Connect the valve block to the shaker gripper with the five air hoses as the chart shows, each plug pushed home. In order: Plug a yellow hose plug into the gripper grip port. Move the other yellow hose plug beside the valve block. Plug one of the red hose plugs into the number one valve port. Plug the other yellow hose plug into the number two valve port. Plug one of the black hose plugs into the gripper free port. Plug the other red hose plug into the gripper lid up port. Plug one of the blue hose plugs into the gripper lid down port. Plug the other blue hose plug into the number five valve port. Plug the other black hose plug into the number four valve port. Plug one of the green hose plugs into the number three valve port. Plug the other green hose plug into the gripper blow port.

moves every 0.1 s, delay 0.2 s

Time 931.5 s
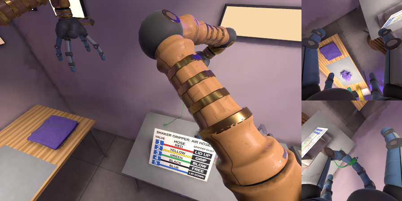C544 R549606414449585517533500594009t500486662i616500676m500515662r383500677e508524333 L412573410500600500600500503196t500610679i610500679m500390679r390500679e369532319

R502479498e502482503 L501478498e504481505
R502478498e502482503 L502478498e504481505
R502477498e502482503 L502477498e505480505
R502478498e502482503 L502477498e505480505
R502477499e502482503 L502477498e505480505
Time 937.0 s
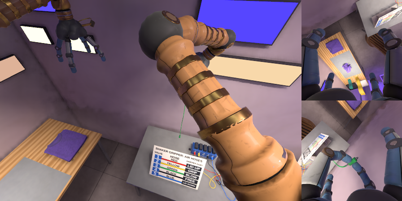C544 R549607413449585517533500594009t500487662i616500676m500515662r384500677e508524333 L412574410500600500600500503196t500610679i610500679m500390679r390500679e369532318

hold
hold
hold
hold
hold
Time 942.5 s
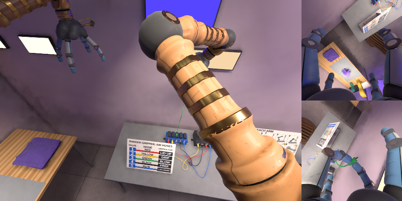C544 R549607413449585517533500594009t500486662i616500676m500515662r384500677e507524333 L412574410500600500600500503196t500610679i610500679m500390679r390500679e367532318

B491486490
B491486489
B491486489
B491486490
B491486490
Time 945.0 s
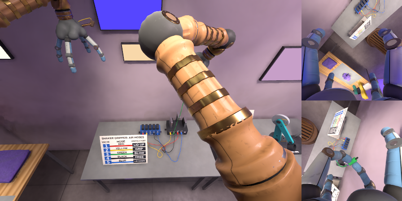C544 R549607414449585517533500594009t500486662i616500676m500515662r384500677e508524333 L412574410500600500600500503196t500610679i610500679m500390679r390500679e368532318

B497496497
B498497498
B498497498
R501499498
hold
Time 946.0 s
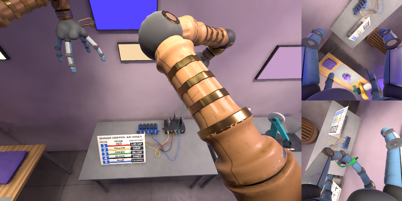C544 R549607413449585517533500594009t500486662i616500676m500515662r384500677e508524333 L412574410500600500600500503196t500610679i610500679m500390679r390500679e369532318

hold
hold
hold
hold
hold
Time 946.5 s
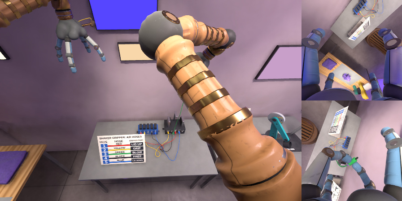C544 R549607413449584517533500594009t500486662i616500676m500515662r384500677e508524333 L412574410500600500600500503196t500610679i610500679m500390679r390500679e368532318

hold
hold
hold
hold
hold
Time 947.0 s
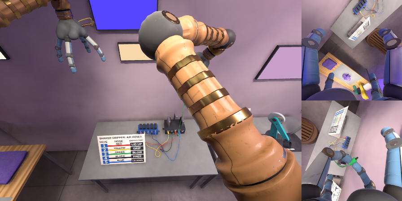C544 R549607413449585517533500594009t500486662i616500676m500515662r384500677e508524333 L412574410500600500600500503196t500610679i610500679m500390679r390500679e369532318

hold
hold
hold
hold
hold
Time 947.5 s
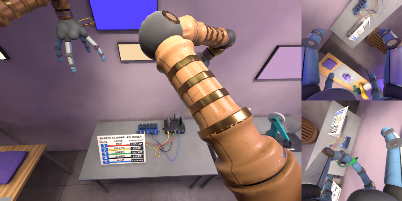C544 R549607413449584517533500594009t500486662i616500676m500515662r384500677e508524333 L412574410500600500600500503196t500610679i610500679m500390679r390500679e369532318

hold
hold
hold
hold
hold
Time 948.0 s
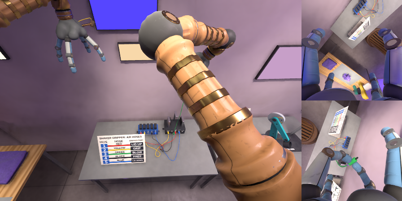C544 R549607413449585517533500594009t500486662i616500676m500515662r384500677e508524333 L412574410500600500600500503196t500610679i610500679m500390679r390500679e369532318

hold
hold
hold
hold
hold
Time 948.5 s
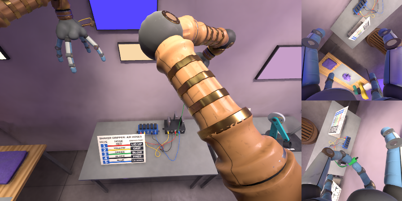C544 R549607413449585517533500594009t500486662i616500676m500515662r384500677e508524333 L412574410500600500600500503196t500610679i610500679m500390679r390500679e369532318

hold
hold
hold
hold
hold
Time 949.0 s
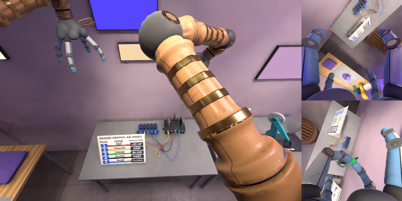C544 R549607413449585517533500594009t500486662i616500676m500515662r384500677e508524333 L412574410500600500600500503196t500610679i610500679m500390679r390500679e369532318

hold
hold
hold
hold
hold
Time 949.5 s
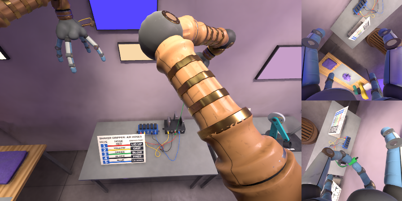C544 R549607413449585517533500594009t500486662i616500676m500515662r384500677e508524333 L412574410500600500600500503196t500610679i610500679m500390679r390500679e369532318

hold
R504501495
R507502491
R511504487
R513506484m500495497
R513507484
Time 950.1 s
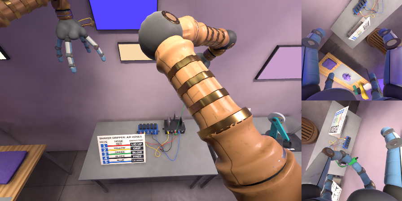C544 R550608412449584518533500594009t500486662i616500676m500515662r384500677e508524333 L412574410500600500600500503196t500610679i610500679m500390679r390500679e369532318

R512507485500499500500
R511506485e505503504
R511506485
R510507484
R510508484
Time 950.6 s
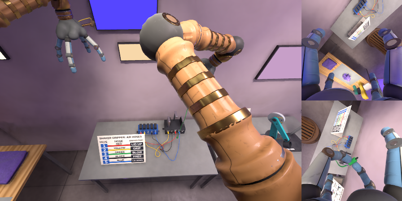C544 R556612404449584518533500595009t500486662i616500676m500515662r384500677e509525334 L412574410500600500600500503196t500610679i610500679m500390679r390500679e369532318

R511508484
R512509484
R512509484e505505505
R512508485499499499500
R512508486
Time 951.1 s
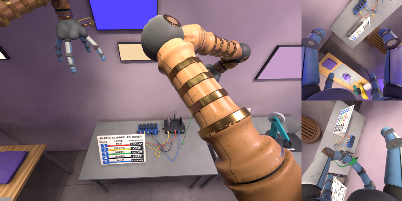C544 R561616396449584518532500595009t500486662i616500676m500515662r384500677e510527335 L412574410500600500600500503196t500610679i610500679m500390679r390500679e369532318

R511508485
R511508484
R510507484e506504505
R511507485
R512507485500499500500
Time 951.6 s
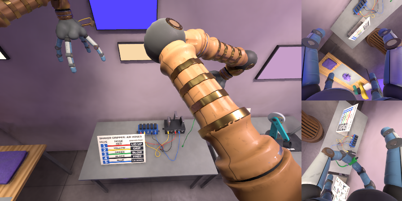C544 R567622388450585517532500595009t500486662i616500676m500515662r384500677e512529337 L412574410500600500600500503196t500610679i610500679m500390679r390500679e368532318

R512509484
R511510483501499500500
R511510482501499499500
R511509480501499499500e506505504
R510508481501499500500
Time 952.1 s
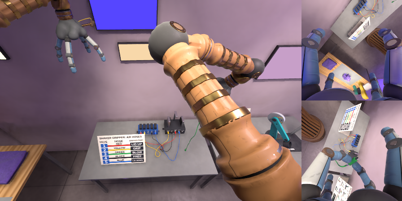C544 R572626381449585517530499595009t500486662i616500676m500515662r384500677e514531339 L412574410500600500600500503196t500610679i610500679m500390679r390500679e368532318

R510509483501498500500
R511510483
R511510482501499499500
R510509483501499499500
R509508484501499500500
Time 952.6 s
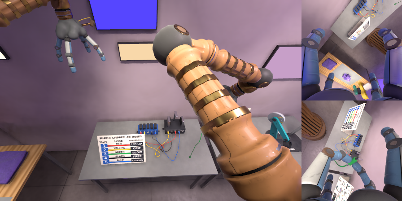C544 R577631372450585517528497596009t500486662i616500676m500515662r384500677e518533342 L412574410500600500600500503196t500610679i610500679m500390679r390500679e369532318

R510509484501498500500e510506506
R510510484
R509510485501499500500
R508510485501499499500
R508511486501499499500
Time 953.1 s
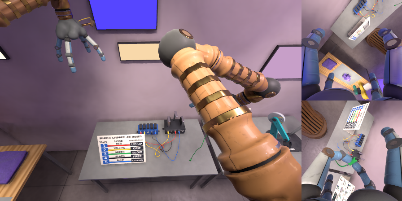C544 R582637363450585518526495597009t500486662i616500676m500515662r384500677e522537344 L411574410500600500600500503196t500610679i610500679m500390679r390500679e369532318

R507511487501498500500
R506512489501498500500
R505513491501499500500
R505515493e506510505
R505516493501499499500
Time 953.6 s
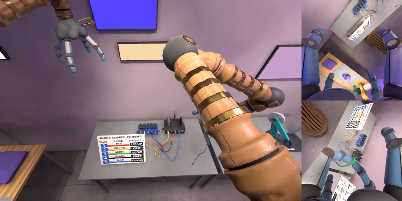C544 R585643357450584519523492597009t500486662i616500676m500515662r384500677e525542347 L411574410500600500600500503196t500610679i610500679m500390679r390500679e368532318

R503518494
R503518494
R502515496501500500500
R502511497
R502505498
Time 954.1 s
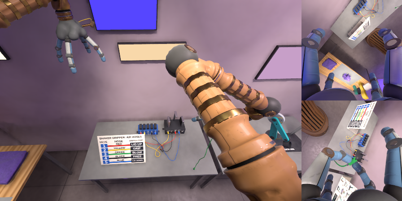C544 R586653354450585519522491597009t500486662i616500676m500515662r384500677e528549349 L411575410500600500600500503196t500610679i610500679m500390679r390500679e368532318

hold
hold
hold
hold
R499500493501498500500
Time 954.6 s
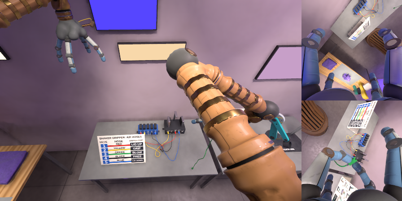C544 R586657354450584520521490597009t500486662i616500676m500515662r384500677e529552350 L411575410500600500600500503196t500610679i610500679m500390679r390500679e368532318

R495500488502496500500e497499499
R491501484503495499500
R488501483503495499500
R486504487502495500500
R485508492501496500500
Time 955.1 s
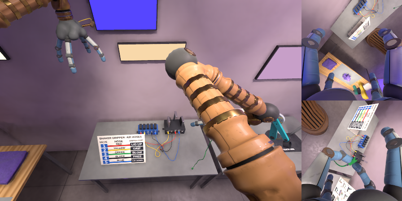C544 R583657350450584520517487598009t500486662i616500676m500515662r384500677e527552349 L411575410500600500600500503196t500610679i610500679m500390679r390500679e368532318

R483514495500498499500
R482518496500498499500e483507494
R482519497500498500500
R482519498500498500500
R483518498501498499500
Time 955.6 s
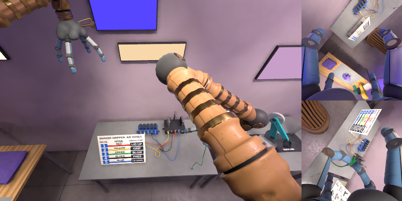C544 R574663346450585518510485598009t500486662i616500676m500515662r384500677e519555347 L411575410500600500600500503196t500610679i610500679m500390679r390500679e368532318

R483517497501498499500
R483516497501498499500
R484515498e487505493
R486515498500499499500
R488515498500498499500
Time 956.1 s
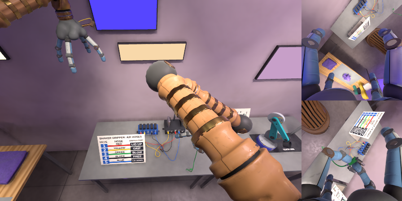C544 R563673345450585517506484599009t500486662i616500676m500515662r384500677e510560343 L412575410500600500600500503196t500610679i610500679m500390679r390500679e368532318

R488516499501498499500
R487517498e491507495
R486516498500499499500
R487516499501498499500
R486517498
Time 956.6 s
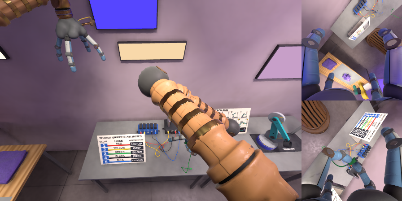C544 R555682345451586516503483599009t500486662i616500676m500515662r384500677e504564340 L412574410500600500600500503196t500610679i610500679m500390679r390500679e369532318

R485516498501499499500
R485516498500499499500
R485517499500499499500
R486518500e483513488
R486517500500500499500e480520483
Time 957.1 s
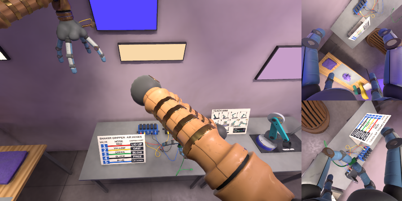C544 R546692345452586515500483598009t500486662i616500676m500515662r384500677e498570336 L412575410500600500600500503196t500610679i610500679m500390679r390500679e369533318

R485516499
R484516498501500499500e481517482
R484516498e477521477
R484516499500500499500
R484516500500500499500e483516480
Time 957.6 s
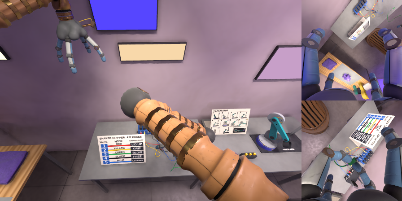C544 R537702346453587515499483598009t500486662i616500676m500515662r384500677e488578327 L412575410500600500600500503196t500610679i610500679m500390679r390500679e369532318

R485517499e480521475
R484516498501500499500
R484517498e487515479
R486518499501500499500e486521476
R486517500501499499500
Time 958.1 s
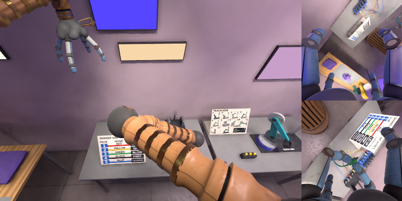C544 R528711346455588515498483598009t500486662i616500676m500515662r384500677e478587316 L412574410500600500600500503196t500610679i610500679m500390679r390500679e369532319

R485517500500499499500e490516479
R484517501500500499500e489519474
R485517500
R485516500501500499500e493515480
R484515501e492519475
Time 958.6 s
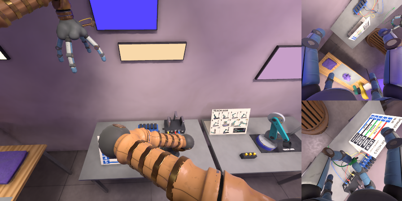C544 R519722347457589514497483598009t500487662i616500676m500515662r384500677e472598303 L412575410500600500600500503196t500610679i610500679m500390679r390500679e369532319

R485516499500500499500
R485516499500500499500e495514480
R485515500501500499500e496518475
R488512500501500499500
R492508499
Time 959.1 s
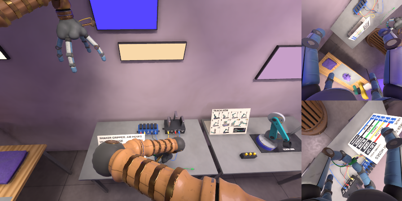C544 R509731347458590514497483599009t500487662i616500676m500515662r384500677e469606291 L412574410500600500600500503196t500610679i610500679m500390679r390500679e370532319

R497504499
hold
hold
hold
hold
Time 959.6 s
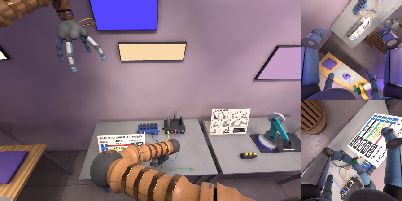C544 R505735348459590515497483598009t500487662i616500676m500515662r384500677e468609287 L412575410500600500600500503196t500610679i610500679m500390679r390500679e370532319

hold
hold
hold
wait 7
R498504499m500494496
R494508499500500499500
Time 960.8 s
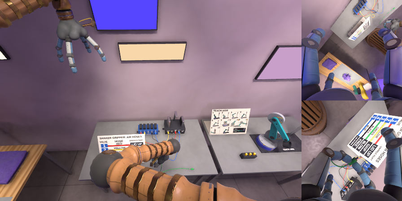C544 R505735348459590515497482598009t500487662i616500676m500515662r384500677e468609287 L412575410500600500600500503196t500610679i610500679m500390679r390500679e369532319

R489512500e499510487
R485515500500500498500e499517480
R484516500499500498500e500514484
R483516500e502514485
R484517498500501499500e503517482
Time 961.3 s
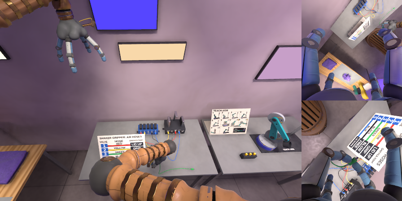C544 R500740348461591514496483598009t500487662i616500676m500515662r384500677e467613281 L412574410500600500600500503196t500610679i610500679m500390679r390500679e369532319

R485517497500501498500
R485517498500500498500
R484516499500500498500e504512490
R484516498e506517484
R484516498499501499500
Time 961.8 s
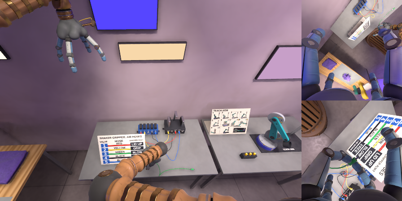C544 R491750348464592513496485599009t500487662i616500676m500515662r384500677e468620274 L412574410500600500600500503196t500610679i610500679m500390679r390500679e370532319

R484516497499501498500e504508497
R484516498500500498500e506513491
R484517499500500498500e508517489
R486517499499500497500
R485517498
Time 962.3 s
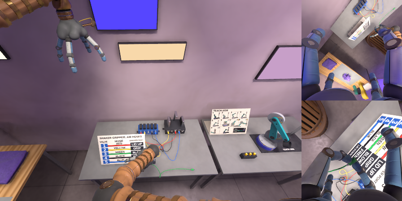C544 R481760348467594511496487599009t500487662i616500676m500515662r384500677e471627267 L412574410500600500600500503196t500610679i610500679m500390679r390500679e370532319

R485516498500500498500
R485516497500500497500
R484515498500500498500e509511500
R485516498499500498500e513516498
R485517496499500498500
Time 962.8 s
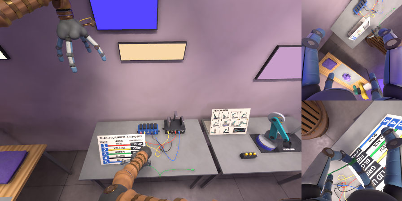C544 R472770348472595510496489599009t500487662i616500676m500515662r384500677e473631266 L412574410500600500600500503196t500610679i610500679m500390679r390500679e370532319

R485516495500500498500
R484515496500500498500
R487513496
R491509497500500499500
R496504499
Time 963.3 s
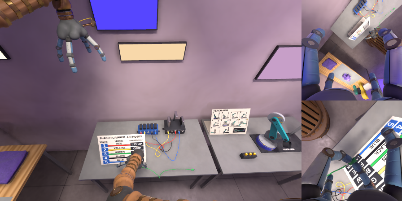C544 R463780347476597508495490599008t500487662i616500676m500515662r384500677e478637267 L412574410500600500600500503196t500610679i610500679m500390679r390500679e370532319

hold
hold
hold
R501499498
L502500498
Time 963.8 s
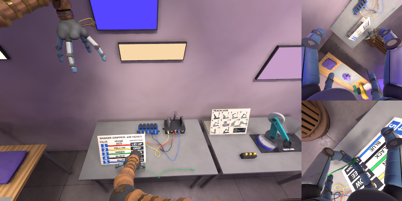C544 R460783346477597508495491599008t500487662i616500676m500515662r384500677e480638268 L412574410500600500600500503196t500610679i610500679m500390679r390500679e370532319

L502502498
Re498502504 L502504498e502507503
Re496504502 L502506498e503510503
R501498499e495505500 L502507498e503511503
Re495505500 L501508498e503512503
